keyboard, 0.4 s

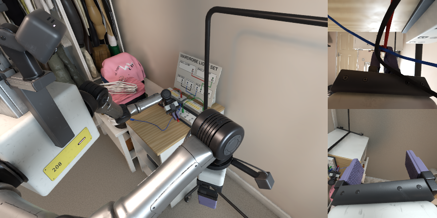R 68 441 245, 0 100 0, -40 0 -92, 94. L -14 856 952, 37 67 -64, 90 -10 42, 12. Base. Camera 937, -7 63 78, 99 12 0

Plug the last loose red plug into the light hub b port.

L> d8 r20 w6 i13 e9 l2 x12
